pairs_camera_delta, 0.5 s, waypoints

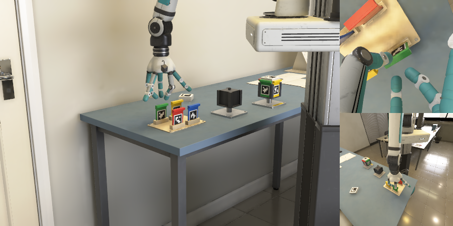R -30 -66 1589, 1 96 27, -69 -18 70, 28, tips 0 -23 147, 111 -36 131, 13 18 147, -13 18 146, -110 -35 132. Base. Camera 1292, -2 -96 -27

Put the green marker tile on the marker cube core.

position x=-2 y=+21 z=+7 rotation rx=-0.1 ry=+0.6 rz=-0.2 grip=-4 thumb thumb_x=+0 thumb_y=+4 thumb_z=-2 index index_x=+2 index_y=-1 index_z=-2 middle middle_x=-2 middle_y=-3 middle_z=-2 ring ring_x=+1 ring_y=-2 ring_z=-1 little little_x=-3 little_y=-1 little_z=-3 | base forward=+0 left=+0 turn_left=+0.0
